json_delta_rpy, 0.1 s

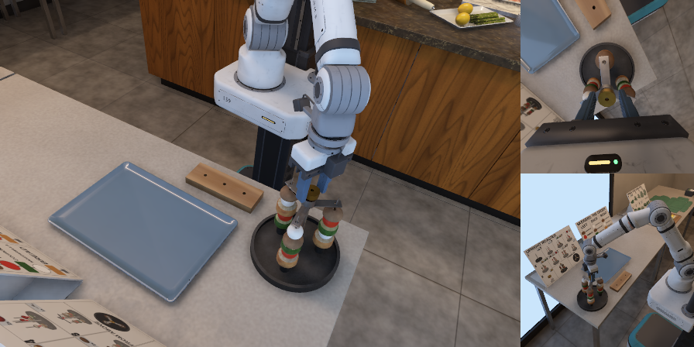R 455 389 209, 0 0 -100, -93 38 0, 42. Base. Camera 931 534 708, -63 -35 -70, -57 82 10

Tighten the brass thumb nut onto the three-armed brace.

{"arm": {"rotation": {"roll": 0.0, "pitch": 0.0, "yaw": 6.5}}}
